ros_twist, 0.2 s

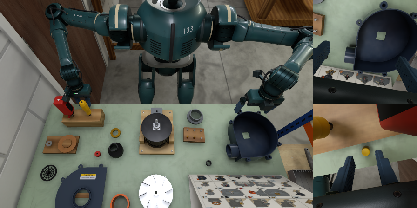R 263 -433 836, 18 1 -98, 1 -100 0, 35. L 371 329 992, 0 0 -100, 0 100 0, 110. Base. Camera 715 -49 1635, -50 -1 -87, -2 100 -1

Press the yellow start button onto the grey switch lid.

right_twist: {linear: {x: -0.006, y: -0.002, z: -0.074}, angular: {x: 0.00, y: 0.00, z: 0.00}}
right_gripper: {position: 0.035}
left_twist: {linear: {x: 0.000, y: 0.000, z: 0.000}, angular: {x: 0.00, y: 0.00, z: 0.00}}
left_gripper: {position: 0.110}
cmd_vel: {linear: {x: 0.000, y: 0.000}, angular: {z: 0.00}}
